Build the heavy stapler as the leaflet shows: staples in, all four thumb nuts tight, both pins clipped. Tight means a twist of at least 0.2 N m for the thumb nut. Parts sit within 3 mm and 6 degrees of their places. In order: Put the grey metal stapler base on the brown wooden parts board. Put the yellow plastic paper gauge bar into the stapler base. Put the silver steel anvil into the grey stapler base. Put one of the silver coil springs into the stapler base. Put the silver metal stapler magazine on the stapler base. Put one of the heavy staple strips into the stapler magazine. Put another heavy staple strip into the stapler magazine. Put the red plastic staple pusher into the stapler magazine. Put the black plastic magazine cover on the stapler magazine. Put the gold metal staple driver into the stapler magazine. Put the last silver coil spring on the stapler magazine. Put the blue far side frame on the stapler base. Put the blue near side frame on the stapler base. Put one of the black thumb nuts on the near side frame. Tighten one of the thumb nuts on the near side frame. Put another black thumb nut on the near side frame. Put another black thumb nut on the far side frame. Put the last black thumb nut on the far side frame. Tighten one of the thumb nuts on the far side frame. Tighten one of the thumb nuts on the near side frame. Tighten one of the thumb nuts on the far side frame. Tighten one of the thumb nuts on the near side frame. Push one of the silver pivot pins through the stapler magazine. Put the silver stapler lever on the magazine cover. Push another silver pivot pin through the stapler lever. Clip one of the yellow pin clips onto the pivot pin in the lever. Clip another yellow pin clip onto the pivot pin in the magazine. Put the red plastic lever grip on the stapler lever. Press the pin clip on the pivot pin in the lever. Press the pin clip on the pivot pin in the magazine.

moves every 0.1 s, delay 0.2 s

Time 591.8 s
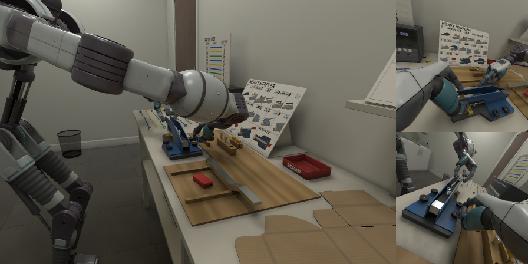C517 R511589493483597516466479592000t544596617i539635650m507550580e449504401 L470568537521571433405500470017t521468653i523416654m509445593e393516673

R496500492i503500500
R495500493i501502499
R494500494
R493500495i499503499
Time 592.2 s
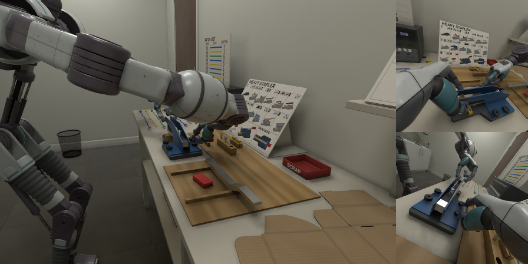C517 R510589490483597516466479592000t544596617i541632651m507550580e448504399 L470568537521571433405500470017t521468653i523416654m509445593e393516673

R492500497
R492500500e498496495
R492500502i500503499
R493499504
